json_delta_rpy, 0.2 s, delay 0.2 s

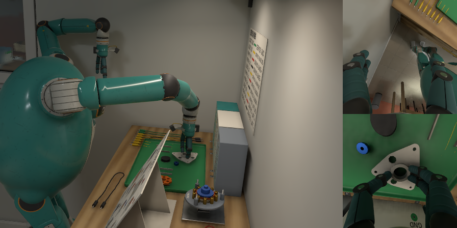R 555 -36 31, 0 2 -100, 19 98 2, 35, tips 0 -26 145, 12 26 146, -12 25 146. L 253 375 299, 0 0 -100, 0 -100 0, 126, tips 0 75 145, 12 -74 147, -12 -74 147. Base. Camera -59 -1386 691, 35 88 -31, 94 -34 7

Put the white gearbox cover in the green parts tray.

{"right": {"grip": 0.16, "thumb": {"thumb_x": 0.0, "thumb_y": -4.5, "thumb_z": 1.4}, "index": {"index_x": 0.0, "index_y": 4.9, "index_z": 1.0}, "middle": {"middle_x": 0.0, "middle_y": 3.2, "middle_z": 0.4}}}
